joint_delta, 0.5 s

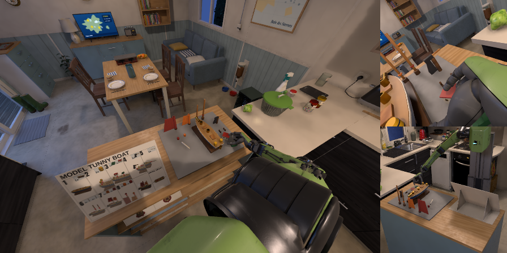R joints -23 51 52 33 126, 354 -565 89, 68 53 -50, 58 -81 -6, 42, tips 15 8 125, 15 86 126, 7 44 74, -10 40 66. Torso joints 941. Base. Head -37 49. Camera 112 -47 794, 53 -39 -75, -60 -80 0

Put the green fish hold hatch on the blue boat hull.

R477525617194441499t500499500i500500500m500500500r500500499 B500500500 E500500
